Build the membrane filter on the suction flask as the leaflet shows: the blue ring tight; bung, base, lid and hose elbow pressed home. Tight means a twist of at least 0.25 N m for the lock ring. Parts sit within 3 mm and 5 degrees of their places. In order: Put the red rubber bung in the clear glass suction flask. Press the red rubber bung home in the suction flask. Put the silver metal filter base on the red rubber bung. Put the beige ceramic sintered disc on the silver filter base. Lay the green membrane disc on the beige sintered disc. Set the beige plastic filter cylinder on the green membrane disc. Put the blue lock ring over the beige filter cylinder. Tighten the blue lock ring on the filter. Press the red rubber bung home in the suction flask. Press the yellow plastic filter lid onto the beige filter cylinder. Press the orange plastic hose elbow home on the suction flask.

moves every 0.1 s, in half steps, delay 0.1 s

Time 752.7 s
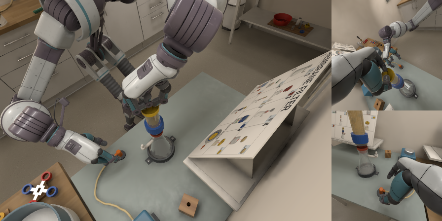C553 R437652322530591530571500429042t521515653i522601654m509554593e320657382 L481601330501600499594500534004t524461634i527429635m509445584e519561445

hold
L500500500t500497499
Li501503499
Lm500500499
hold
hold
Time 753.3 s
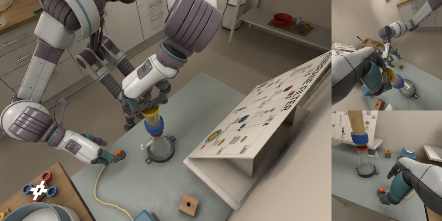C553 R437652322530591530571500429042t521515653i522601654m509554593e320657382 L481601330501600499594500534004t524461634i528429635m509445584e519561445

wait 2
L500502500
L500504500
L500506500
L500508500m500500499
L503508499t500496499m500500498
L503510499t500496498i500504498m500500497
hold
L501510498i500504499m500499498
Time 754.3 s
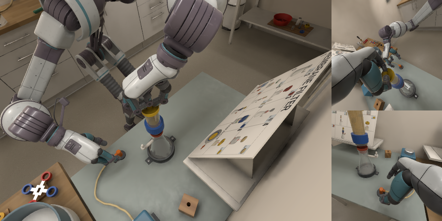C553 R437651323530591530571500429042t521515653i522601654m509554593e320657382 L481601330500600499594500534004t524461633i528429635m509445581e519561445

L502512496
L501512498
L501514498
L503514499
L503516499
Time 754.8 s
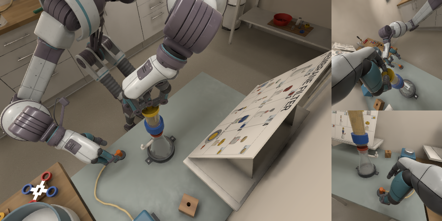C553 R437651323530591530571500429042t521515653i522601654m509554593e320657382 L481602330500600499594500534004t524461633i527429634m509444580e519562445

hold
L502518496
L502502496
hold
L501502498500500500500
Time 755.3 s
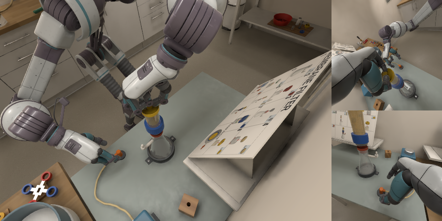C553 R437652322530591530571500429042t521515653i522601654m509554593e320657382 L481601330500600499594500534005t524461633i527430635m509444580e519562444

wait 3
L503502499
L503500499
hold
L500498500
hold
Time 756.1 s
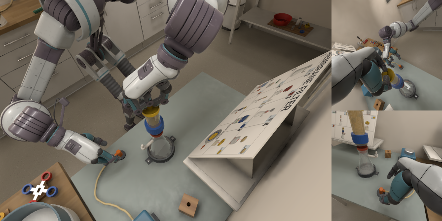C553 R437652322530591530571500429042t521515653i522601654m509554593e320657382 L481601330500600499594500534004t524461633i527429635m509444580e520562445

L500498500
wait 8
L500502500
L499504502
L499506502
L500506500
hold
hold
L500504500t500498499i500502499
